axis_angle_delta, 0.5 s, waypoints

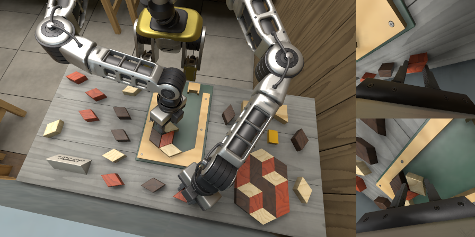R 434 90 51, 18 -10 -98, -85 49 -21, 44. L 640 190 32, 30 -28 -91, 68 73 0, 37. Base. Camera 621 176 641, -34 -8 -94, -17 98 -2

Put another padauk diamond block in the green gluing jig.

right position: 1.5 -0.9 0.1; rotation: -0.63 -0.77 -0.10 1.3
left position: 0.0 0.0 0.0; gripper: 2.8
base: 0.0 0.0 0.0
